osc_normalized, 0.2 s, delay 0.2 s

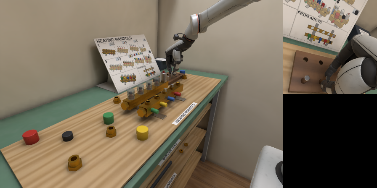R 683 -277 68, 0 0 -100, 94 -33 0, 0, tips 21 51 176, 23 81 178, 9 62 104, -14 57 93, -30 56 83. Base. Camera 209 499 321, 63 -66 -41, -73 -68 -2

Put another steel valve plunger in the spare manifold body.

[-0.034, 0.086, 0.266, 0.000, 0.000, 0.000, 1.00, 0.000, 0.000, 0.000, 0.000, 0.000, 0.000, 0.000, 0.002, -0.013, 0.001, -0.001, -0.018, 0.002, 0.007, -0.015, 0.000, 0.000, 0.000]
